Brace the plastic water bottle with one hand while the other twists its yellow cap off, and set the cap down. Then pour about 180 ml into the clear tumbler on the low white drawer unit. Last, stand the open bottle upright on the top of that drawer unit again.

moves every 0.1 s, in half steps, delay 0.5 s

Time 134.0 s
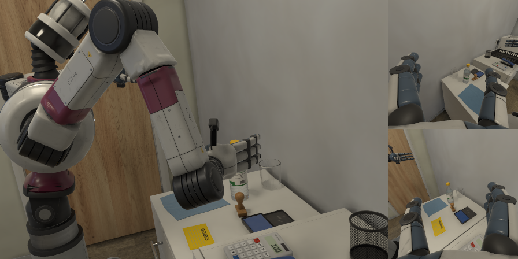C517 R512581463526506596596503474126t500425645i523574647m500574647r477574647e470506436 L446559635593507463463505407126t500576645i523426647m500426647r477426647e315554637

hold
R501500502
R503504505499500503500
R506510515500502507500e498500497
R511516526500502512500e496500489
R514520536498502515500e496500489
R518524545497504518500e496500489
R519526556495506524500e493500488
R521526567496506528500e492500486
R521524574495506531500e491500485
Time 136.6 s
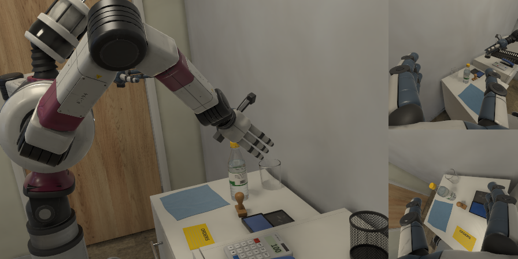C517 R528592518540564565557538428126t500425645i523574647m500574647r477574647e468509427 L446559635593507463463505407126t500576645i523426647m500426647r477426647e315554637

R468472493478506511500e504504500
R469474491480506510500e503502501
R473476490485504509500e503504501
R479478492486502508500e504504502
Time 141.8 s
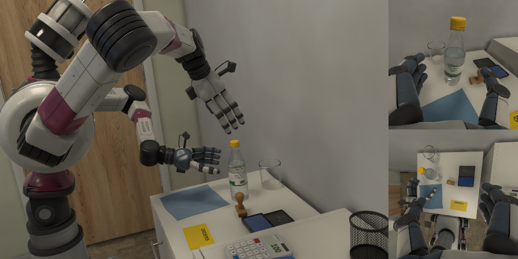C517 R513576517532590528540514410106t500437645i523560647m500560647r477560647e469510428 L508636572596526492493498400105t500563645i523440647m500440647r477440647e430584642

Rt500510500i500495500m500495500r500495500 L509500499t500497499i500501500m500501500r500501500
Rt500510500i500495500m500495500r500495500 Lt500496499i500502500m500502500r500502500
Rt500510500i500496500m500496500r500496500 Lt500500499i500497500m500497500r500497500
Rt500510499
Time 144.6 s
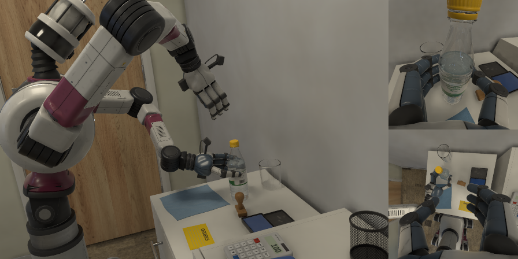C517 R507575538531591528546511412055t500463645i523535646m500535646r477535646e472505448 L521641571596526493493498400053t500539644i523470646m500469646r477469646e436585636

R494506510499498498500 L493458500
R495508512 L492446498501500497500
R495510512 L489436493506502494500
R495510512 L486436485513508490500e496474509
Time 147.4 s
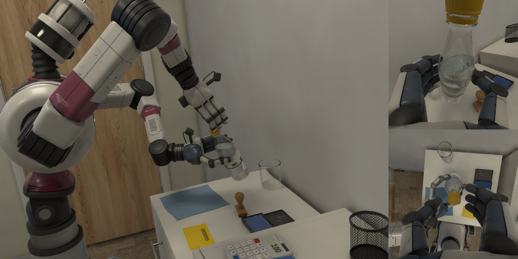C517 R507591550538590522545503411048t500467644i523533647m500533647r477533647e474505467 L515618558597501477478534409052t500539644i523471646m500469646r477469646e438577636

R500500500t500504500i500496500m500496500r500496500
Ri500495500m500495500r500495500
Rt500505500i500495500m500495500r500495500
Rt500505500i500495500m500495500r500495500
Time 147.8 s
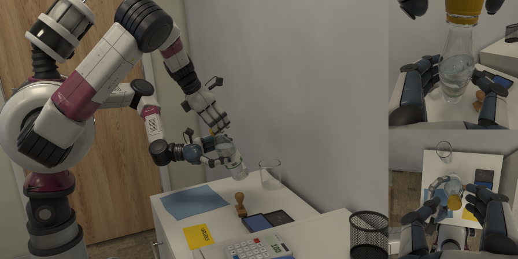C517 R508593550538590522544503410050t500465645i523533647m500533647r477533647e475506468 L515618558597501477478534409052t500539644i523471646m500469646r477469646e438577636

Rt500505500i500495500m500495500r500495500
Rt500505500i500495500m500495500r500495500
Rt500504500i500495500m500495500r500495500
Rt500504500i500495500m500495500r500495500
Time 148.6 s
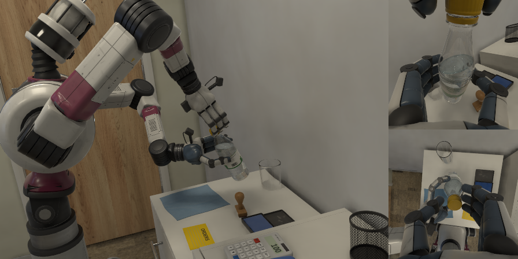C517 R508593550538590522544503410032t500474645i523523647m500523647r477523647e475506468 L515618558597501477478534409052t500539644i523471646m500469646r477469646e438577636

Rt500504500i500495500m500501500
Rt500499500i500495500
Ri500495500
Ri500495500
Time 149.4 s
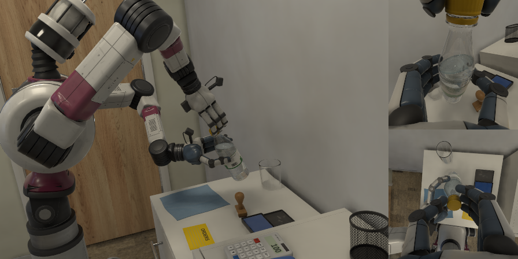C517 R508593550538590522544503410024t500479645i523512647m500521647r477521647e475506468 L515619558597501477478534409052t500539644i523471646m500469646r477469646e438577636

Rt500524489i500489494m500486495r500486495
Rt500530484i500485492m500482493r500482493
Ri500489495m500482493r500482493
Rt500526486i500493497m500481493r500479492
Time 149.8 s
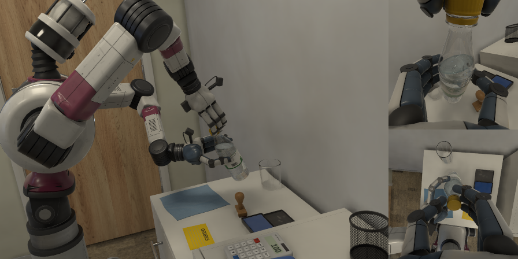C517 R508593550538590522544503410025t500478645i523507647m500520647r477521647e475506468 L515618558597501477478534409052t500539644i523471646m500469646r477469646e438577636

Rt500524487i500498499
Rr500478492
hold
hold
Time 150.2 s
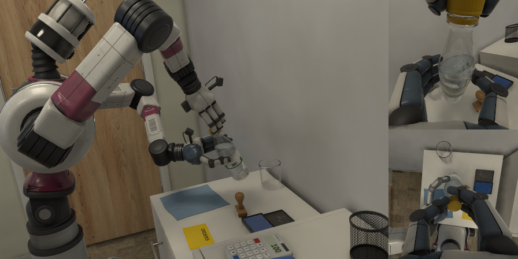C517 R508593550538590522544503410015t500485642i523494640m500518646r477520646e475506469 L515618558597501477478534409052t500539644i523472646m500470646r477469646e438577636

hold
Lt500471493i500515495m500518495
hold
hold
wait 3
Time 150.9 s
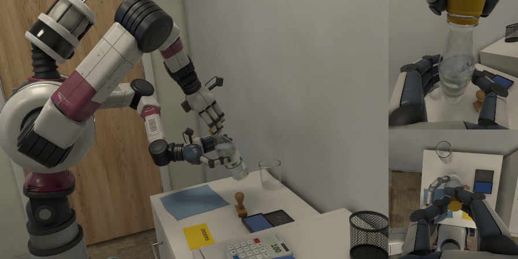C517 R508593550538590521544503410015t500485642i523492639m500518646r477520647e475506469 L515618558597501477478535409052t500539644i523472646m500470646r477469646e438577636

hold
hold
hold
R497496499
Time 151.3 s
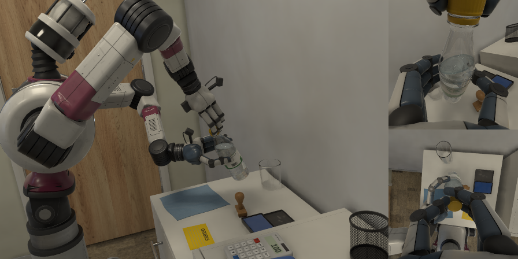C517 R508593550538590521544503410015t500485642i523492639m500518646r477520647e475506469 L515618558597501477478534409052t500540644i523472646m500470646r477469646e438577636

hold
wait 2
R498498501495488496500e504504495
R497498502491476493500t500523488m500480492r500477491
R495498503489470493500
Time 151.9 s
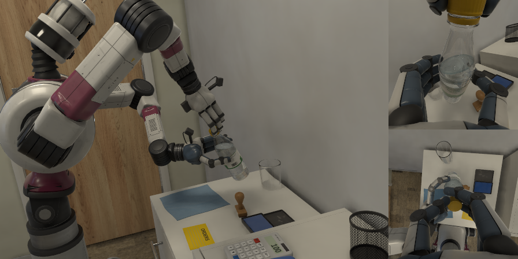C517 R508593550538590521544503410015t500485642i523492639m500518646r477520647e475506469 L515618558597501477478534409052t500540644i523472646m500470646r477469646e438577636

R495498503486466492500
R492498502486464492500
R494498501486462492500m500483493
R494498501485458490500m500486494e508508493 Lt500470493i500513497m500516496
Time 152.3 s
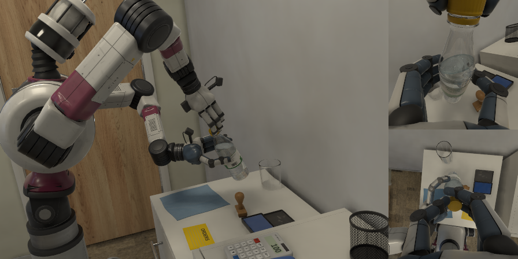C517 R508593550538590521549500413015t500485642i523492639m500518646r477520647e475507468 L515618558597501477478534409052t500540644i523472646m500470646r477469646e438577636

R493500500481452488500
R490500499478446487500t500524486i500498500m500488495r500480493
R490500499475438485500e507508496
R490500499469428483500e509510492
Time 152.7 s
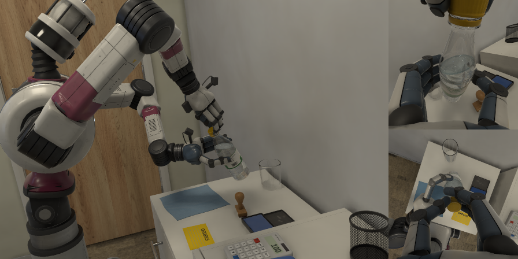C517 R507593551538590522568488428010t500487642i523492639m500514645r477520646e476507469 L515618558597501477478534409052t500540645i523473645m500471646r477470646e438577636

R490502494466420483500t500519489i500498500m500491497r500480493e507508491 Li500511497
R489504493463412480500i500498500r500481493e507508491
R489504493461406477500m500488496e507508489
R489504490459404478500t500515491i500497499m500486495r500485494e506506490 Lt500468492i500509498
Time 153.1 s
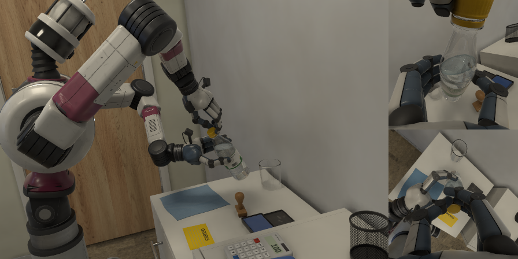C517 R507593552539589523589470465000t500494640i523491639m500507643r477518646e477509468 L515618558597501477478535409052t500541645i523474645m500471646r477470646e438577636

R492506486459404478500i500497499m500484494e505506488
R494504485459406478500t500512492i500497499m500482493e506508487
R495504484458406476500t500511493r500489495e505504488
R496504486458404476500t500510494i500498500m500480492r500491496e505504488
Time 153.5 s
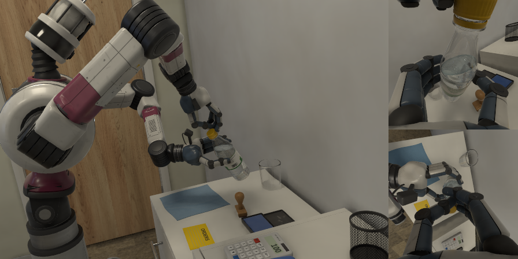C517 R506593553538590523587457524000t500500638i523489639m500510644r477510645e479510467 L515619558597501477478536409052t500542645i523475645m500472645r477470646e439577636

R498504485459404478500e505506488
R504506486459406478500m500478491e505506488
R505504488459406478500t500510494m500477491r500496499e506508487
R502502487458404476500e506508487
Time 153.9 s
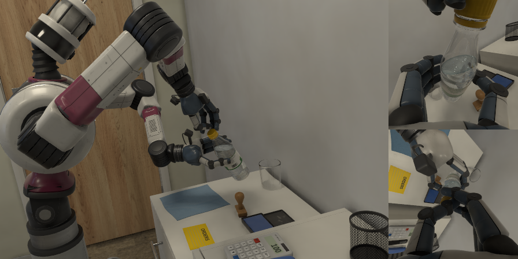C517 R505593552537590523540462583000t500505635i523486638m500513646r477502643e480512465 L515619558597501477478536409052t500542645i523475645m500472645r477470646e439577636

R505502488458404476500t500511493m500474490r500497500e506508490
R510504489458404476500t500514492m500470488r500495499e506508490
R509502492459404478500m500470488e505508492
R509500495459404478500t500514491m500469487e504506495
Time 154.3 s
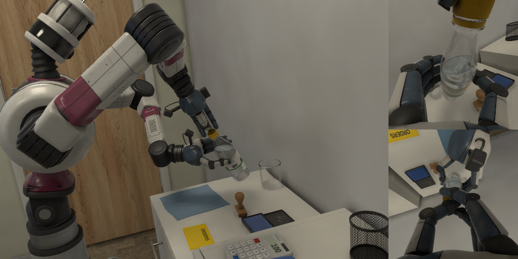C517 R504594551537590523469489595000t500507636i523485638m500514647r477495639e481513462 L515619558597501477478536409052t500542645i523474645m500472646r477470646e439577636

R510498497460404475500m500468487r500498500e504506495
R511498498460404475500t500513491m500467486e505508497
R510498501460406475500
R511498503460406475500
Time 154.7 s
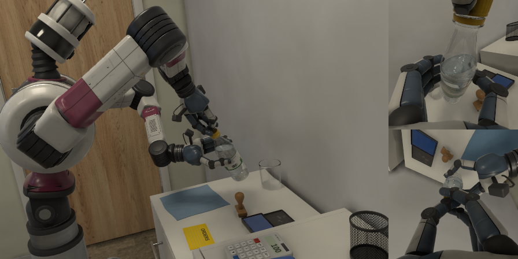C517 R504594550537590522413525541000t500508637i523484638m500517650r477490639e482514460 L515619558597502478478536409052t500541645i523474646m500472646r477471646e439577636

R509496504458404476500e503504505
R505496504458404476500m500466485e507510503 Lt500468492i500512497m500515496r500516497
R504494507461406477500r500499500
R504494507467420480500
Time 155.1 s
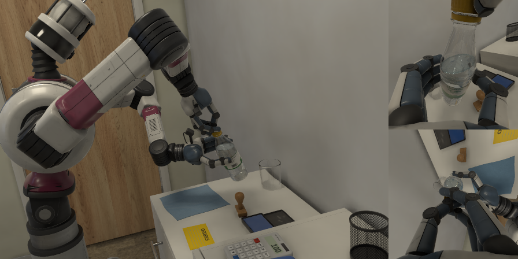C517 R504594549537590522412542476000t500510637i523484638m500518651r477489639e482516460 L515619558597502477478535409052t500541645i523473646m500471646r477470646e439577636

R503490505474438483500 Li500514496
R498492501485464490500
R500496500495486496500m500465485 Lt500470493i500516495
R500502500503504501500 L500500500500500500500
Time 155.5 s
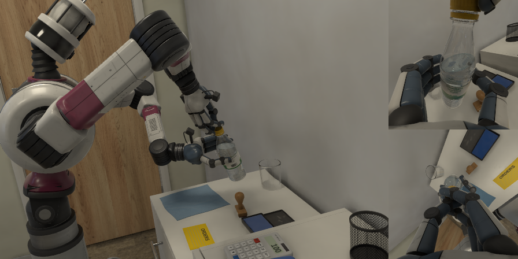C517 R505593549537590521459536416000t500510637i523484638m500518651r477488639e483517461 L515619558597502478478534409052t500541645i523472647m500471646r477470645e439577636

R500500500 L500498500
hold
hold
hold
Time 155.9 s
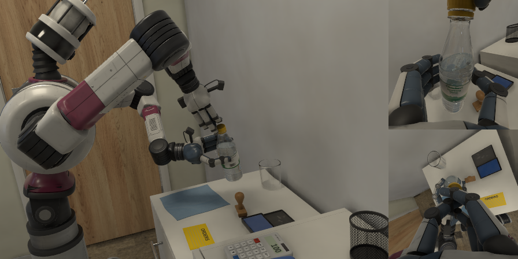C517 R506592549538590521497524403000t500511636i523484638m500519651r477488639e483516461 L515618558597502477478533408051t500540645i523471647m500470646r477470646e438577637

hold
hold
hold
hold
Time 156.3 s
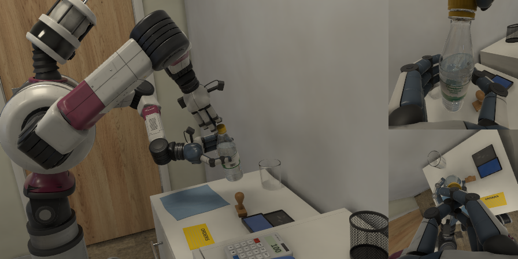C517 R506592549538590521495525403000t500511636i523484638m500518651r477488639e483516461 L516618559597503478478533408051t500540645i523471647m500470646r477470646e438577637

hold
hold
Rt500511492
hold
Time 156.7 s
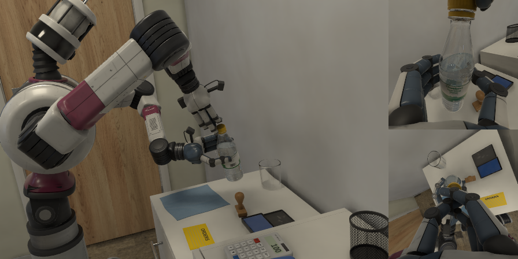C517 R506592549538590521494525403000t500511636i523484638m500518651r477488639e483516461 L516618559597503478478533408051t500540645i523471647m500470646r477470646e438577637

hold
hold
hold
hold
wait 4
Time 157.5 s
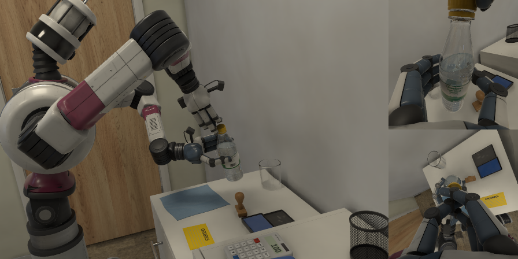C517 R506592549538590521494525403000t500511636i523484638m500518652r477488639e483516461 L516618559597503478478533408051t500540645i523471647m500470646r477470646e438577637

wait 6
Li500516494
hold
hold
hold
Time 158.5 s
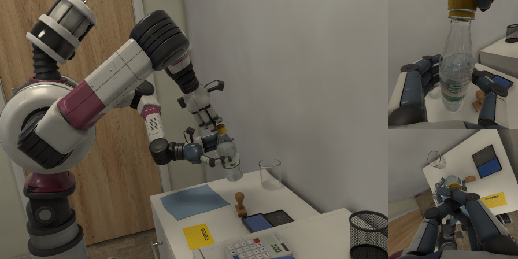C517 R506592549538590521494525403000t500512636i523484638m500519652r477488639e483516461 L516618559597503478478533408051t500540645i523471647m500470646r477470646e438577637

hold
hold
hold
hold
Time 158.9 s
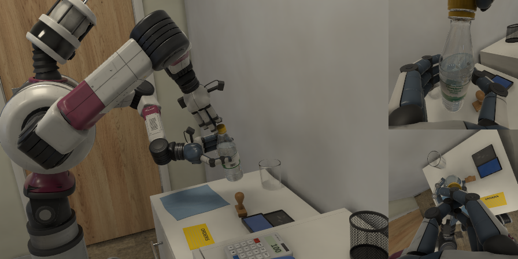C517 R506592549538590521494525403000t500511636i523484638m500519652r477488639e483516461 L516618559597503478478533408051t500540645i523471646m500470646r477470646e438577637

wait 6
Rt500510493
hold
hold
hold
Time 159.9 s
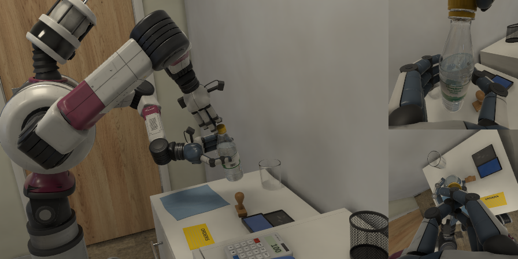C517 R506592549538590521494525403000t500512636i523484638m500519652r477488639e483516461 L516618559597503478478533408051t500540645i523471646m500470646r477470646e438577637

hold
hold
hold
hold
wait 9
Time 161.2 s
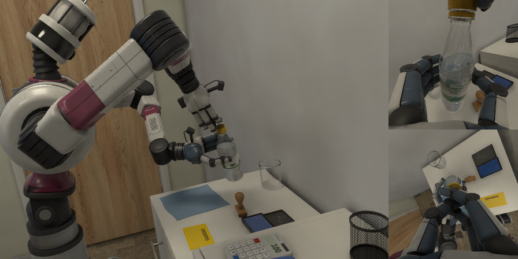C517 R506592549538590521494525403000t500512636i523484638m500519652r477488639e483516461 L516618559597503478478533408051t500540645i523471646m500470646r477470646e438577637

hold
hold
Rm500464484
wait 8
Li500517494r500516497
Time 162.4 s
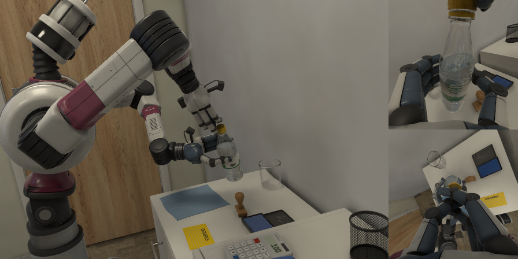C517 R506592549538590521494525403000t500512636i523484638m500519652r477488639e483516461 L516618559597503478478533408051t500540645i523471646m500470646r477470646e438577637

hold
hold
hold
hold
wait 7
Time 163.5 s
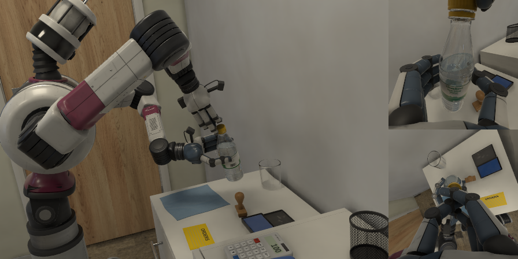C517 R506592549538590521494525403000t500512635i523484638m500519652r477488639e483516461 L516618559597503478478533408051t500540645i523471646m500470646r477470646e438577637

hold
hold
hold
hold
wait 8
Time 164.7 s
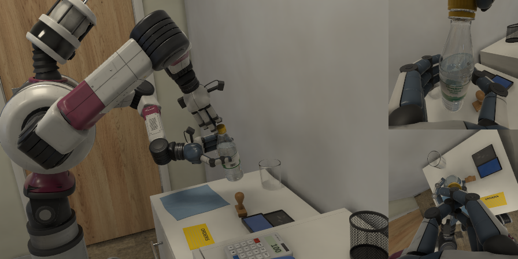C517 R506592549538590521494525403000t500512635i523484638m500519652r477488639e483516461 L516618559597503478478533408051t500540645i523471646m500470646r477470646e438577637

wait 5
R495486496i500501500
R489472493500502500500t500500499i500511504m500475489r500509503
R486466492505514504500t500476508i500530508m500497495r500527507
R489470493512532509500t500453511i500541508m500515495r500539507
R498482492524558516500t500458510i500540505r500539505e496494489 L500498500502500499500
R506490490535582524500t500471504m500518498e499500479 L500498500
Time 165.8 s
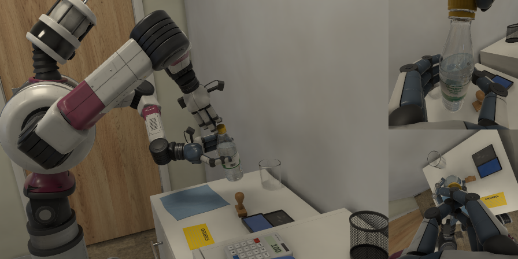C517 R505590548538590521494525403000t500512635i523485638m500519652r477488639e482515461 L516618559597503478478533408051t500540645i523471646m500470646r477470646e438577637

R509496488539594530500t500483500i500515500r500514500
R508500490539596530500t500491498
R508500493537596531500m500502500
R505500492537596531500e497498488
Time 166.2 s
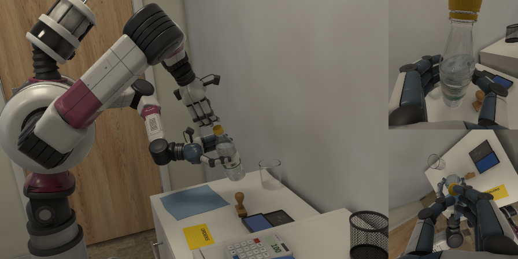C517 R503585547537590521470533410029t500480645i523521647m500526647r477522647e480512459 L515618558597502477478533408051t500540645i523472645m500471646r477470647e438577637

R506500494536596532500t500499499e499500491
R504502495534596533500e498498497
R503500498532596534500
R503498498532596534500
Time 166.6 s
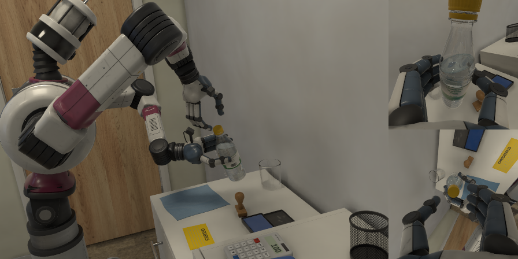C517 R505585547532592523415538464054t500463646i523536647m500535646r477535647e479511456 L515618558597502477478534408051t500540645i523472645m500471646r477470647e438577637

R504498500529596534500
R503498501528598535500e490488503
R503496501529598537500
R505498501527598538500
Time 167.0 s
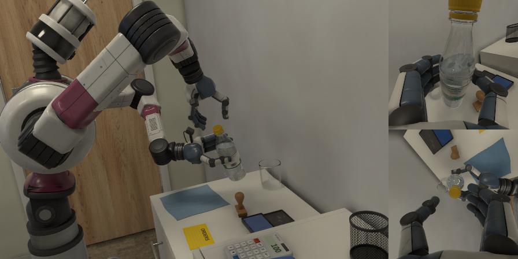C517 R506584547526593526409515538056t500463645i523536647m500536646r477536647e478511454 L515618558597502477478534408051t500540645i523472645m500471646r477470647e438577637

R508496502524598537500 L500498500
R507496503522598538500e490488511
R509494504522598538500
R511494503522598538500
